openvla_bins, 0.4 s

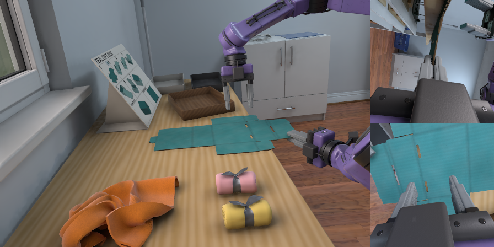R 170 -59 974, 9 99 10, -99 9 6, 60. L 319 37 911, -44 -27 85, -11 -93 -35, 6. Base. Camera 1172, -11 -93 -35

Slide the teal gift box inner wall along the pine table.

128 128 128 128 128 128 163 149 129 122 128 128 128 0 128 128 128
